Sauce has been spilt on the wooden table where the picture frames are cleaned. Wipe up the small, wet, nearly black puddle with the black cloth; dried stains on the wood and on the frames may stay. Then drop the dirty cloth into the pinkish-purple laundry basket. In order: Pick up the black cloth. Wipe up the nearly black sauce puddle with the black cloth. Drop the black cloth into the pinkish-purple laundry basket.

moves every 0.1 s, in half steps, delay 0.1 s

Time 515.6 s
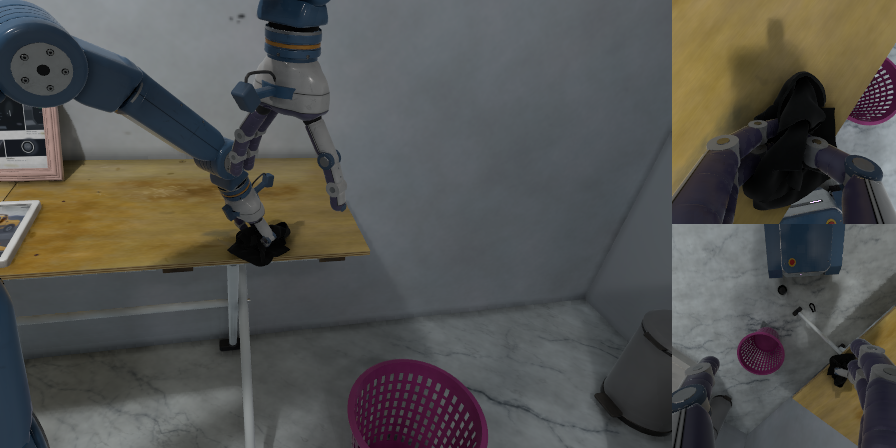C533 R490565371500600501415499552126t500425646i512574647m488574647e446491300 L473640445526593527571500430003t500515642i512494646m488496642e413536378

L479504491497500500500
L479502491
L481502495497500500500
L482504496
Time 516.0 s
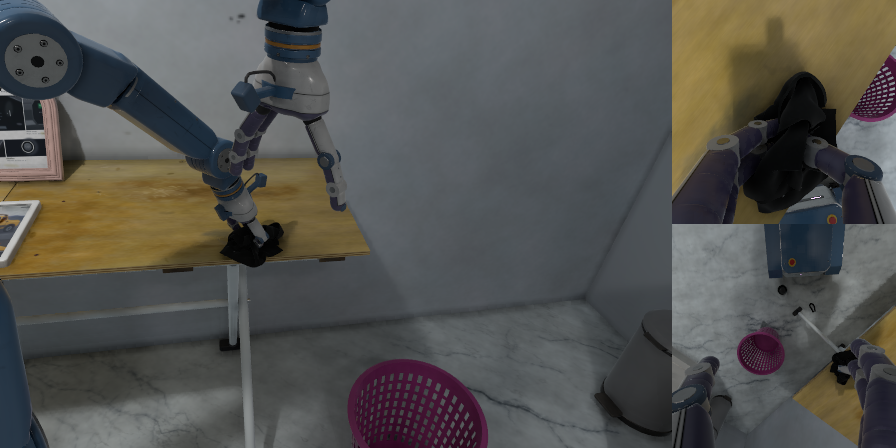C533 R490565371500600501415499552126t500425646i512574647m488574647e446491300 L469640444526593527572500430003t500515642i512494646m488496642e411534378

L484502498499500502500
L486502499499498502500
L486504502
L486502502499500502500
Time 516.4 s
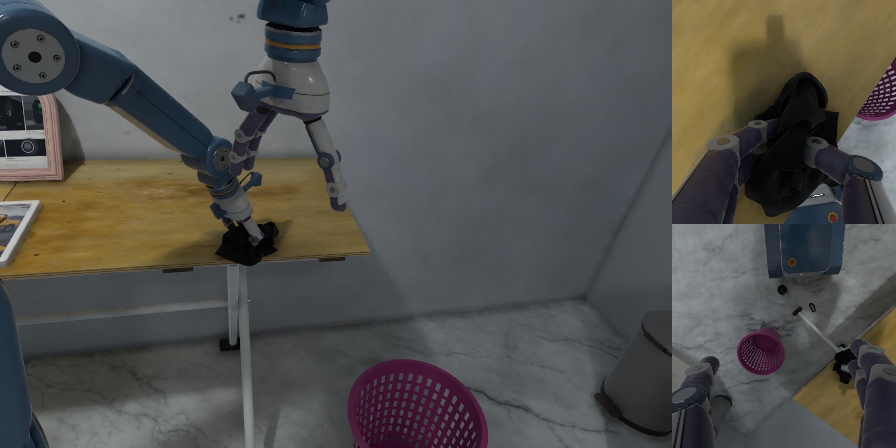C533 R490565371500600501415499552126t500425646i512574647m488574647e446491300 L467640445525593526573500431003t500515642i512494646m488496642e410533379

L486502502
L488504503497500500500
L489502501
L487502500
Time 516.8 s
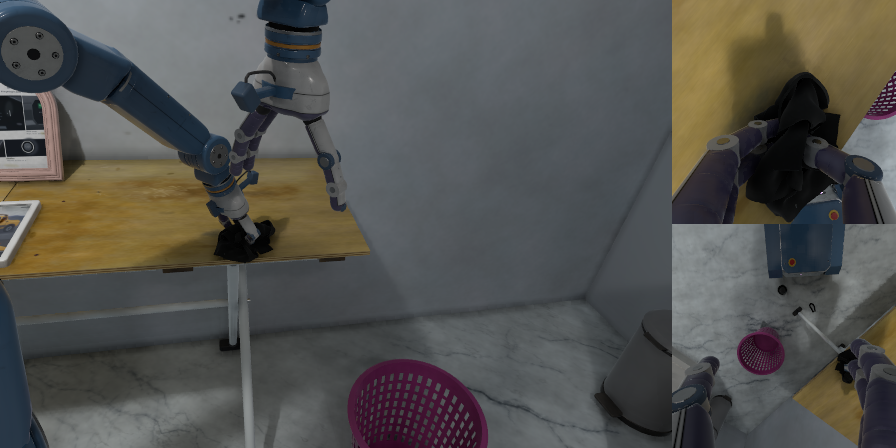C533 R490565371500600501415499552126t500425646i512574647m488574647e446491300 L465640447524594526573500431003t500515642i512494646m488496642e409533380

L488502503499500502500
L488502503499498502500
L488504503
L488502503
